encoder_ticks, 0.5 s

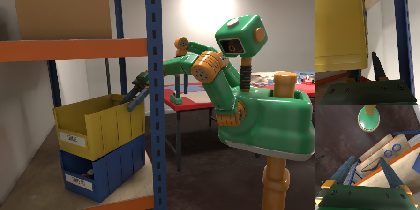R joints 149 -13 -131 41 -16 109 -136, 329 8 198, 0 0 -100, 0 100 0, 80. L joints -6 143 18 106 -99 106 -72, 310 448 239, 3 91 -41, -100 3 -2, 26. Torso joints 760. Camera -84 924 390, 50 -83 -24, -86 -51 -3
3745,1900,563,2513,1864,3284,496,80,1977,3673,2253,3256,918,3259,1233,26,760

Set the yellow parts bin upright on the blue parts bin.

3747,1900,563,2514,1864,3285,497,80,2071,3697,2303,3333,938,3267,1210,66,760
